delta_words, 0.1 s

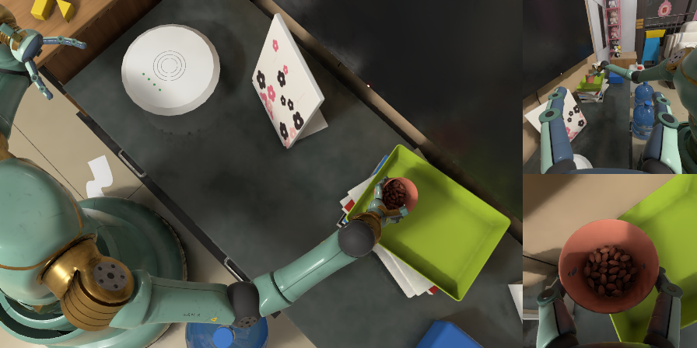R 273 1020 179, 58 60 55, 45 33 -83, 67, tips 0 -40 97, 0 38 97. L -324 761 346, 84 7 -54, -54 16 -82, 83, tips 0 50 96, 0 -49 97. Camera 1608, 0 98 22, 100 0 0

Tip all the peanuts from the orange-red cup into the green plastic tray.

R right 24 up 2 near 11 tipaway 4 cw 5 tipleft 2 close 15t500521500i500469496 L right 0 tipaway 0
